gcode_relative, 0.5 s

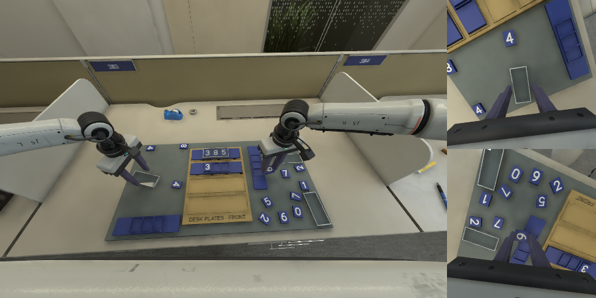R 443 -178 71, 0 0 -100, -28 96 0, 37. L 419 320 53, 0 0 -100, -97 25 0, 55. Base. Head 0 52. Camera 145 0 572, 61 0 -79, 0 -100 0

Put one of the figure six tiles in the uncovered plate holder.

T1 G91 G1 X15.3 Y131.1 Z10.5 A0.2 B0.0 C48.7 S33.4
